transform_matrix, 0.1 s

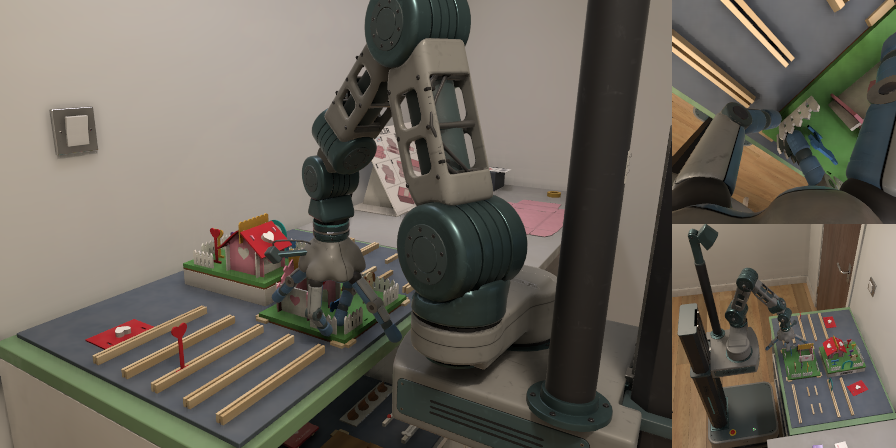R 348 35 44, 3 -6 -100, -1 -100 6, 17, tips 0 -18 157, 123 0 139, 0 18 157, -121 0 141. Base. Camera -152 761 470, 54 -80 -27, -83 -56 0
matrix: 0.999 -0.008 0.033 0.348 -0.006 -0.998 -0.064 0.035 0.034 0.063 -0.997 0.044; gripper: 0.017; thumb: 0.000 -0.018 0.157; index: 0.123 0.000 0.139; middle: 0.000 0.018 0.157; ring: -0.121 0.000 0.141
base: 0.000 0.000 0.000

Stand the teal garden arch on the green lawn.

matrix: 0.999 -0.008 0.033 0.348 -0.006 -0.998 -0.064 0.035 0.034 0.063 -0.997 0.050; gripper: 0.018; thumb: 0.000 -0.017 0.157; index: 0.123 0.000 0.138; ring: -0.124 0.000 0.138
